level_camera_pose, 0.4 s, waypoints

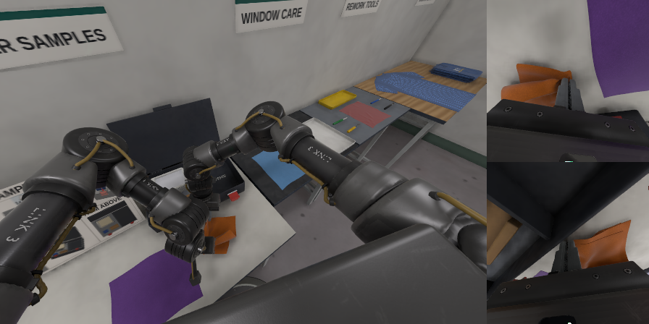R -144 647 276, -1 98 -21, 100 0 -1, 3. L -146 647 168, 0 98 21, -100 0 2, 2. Base. Head -17 48. Camera 668, 0 75 67, 100 0 0
R464662319499598479600500499003 L464662292500598521400500502002 B500500500 E500500

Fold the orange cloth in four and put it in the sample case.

R464662319500598479600500499001 L464662292500598521400499502020 E501500
